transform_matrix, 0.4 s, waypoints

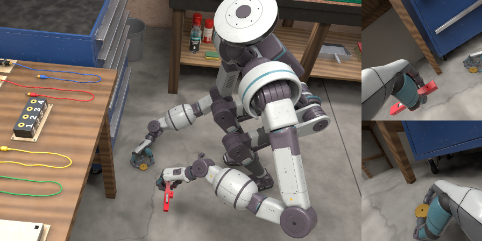R 629 -129 3, -5 76 -65, 100 7 0, 27, tips 24 25 133, 25 90 135, 8 54 81. L 556 198 277, 16 -5 -99, -95 25 -17, 16, tips 22 -40 153, 29 -76 154, 6 -76 153. Base. Camera 801 1134 1734, -20 -67 -72, -97 21 7
right matrix: -0.044 0.998 -0.054 0.629 0.650 0.069 0.757 -0.129 0.759 -0.002 -0.651 0.003; gripper: 0.027; thumb: 0.024 0.025 0.133; index: 0.025 0.090 0.135; middle: 0.008 0.054 0.081
left matrix: -0.258 -0.953 0.160 0.556 -0.966 0.253 -0.050 0.198 0.008 -0.168 -0.986 0.277; gripper: 0.016; thumb: 0.022 -0.040 0.153; index: 0.029 -0.076 0.154; middle: 0.006 -0.076 0.153
base: 0.000 0.000 0.000

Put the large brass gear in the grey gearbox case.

right matrix: -0.044 0.998 -0.054 0.629 0.650 0.069 0.757 -0.128 0.759 -0.002 -0.651 0.001; index: 0.025 0.091 0.135; middle: 0.008 0.053 0.085
left matrix: -0.258 -0.953 0.160 0.556 -0.966 0.253 -0.049 0.198 0.006 -0.168 -0.986 0.277; gripper: 0.001; thumb: 0.022 -0.066 0.144; index: 0.029 -0.059 0.148; middle: 0.006 -0.065 0.149
